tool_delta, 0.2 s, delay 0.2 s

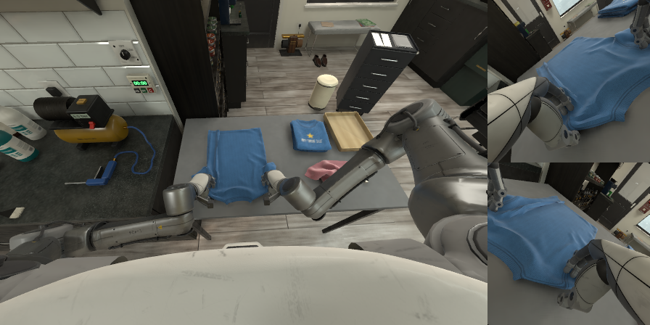R 104 657 284, -7 100 -1, -22 0 97, 39, tips 14 23 134, 25 78 135, 6 78 136, -12 79 131. L -146 657 272, 7 100 -1, -12 0 -99, 39, tips 14 -23 134, 25 -78 135, 6 -78 135, -11 -78 131. Base. Camera 681, 0 84 54, 100 0 0

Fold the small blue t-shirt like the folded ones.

R503486497500500500500t500500500m499500500r500500500 L503515498500500500501t500500500i500500500m500500500r500500500 B500500500
